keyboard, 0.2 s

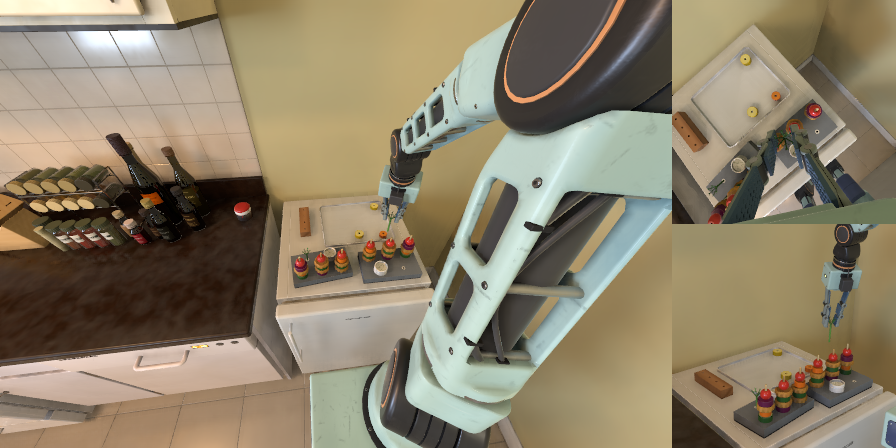R 174 481 508, 8 96 27, 94 1 -33, 24. Base. Camera 717, 0 72 70, 100 0 0

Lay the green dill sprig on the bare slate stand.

> d33 f11 s26 e2 x7
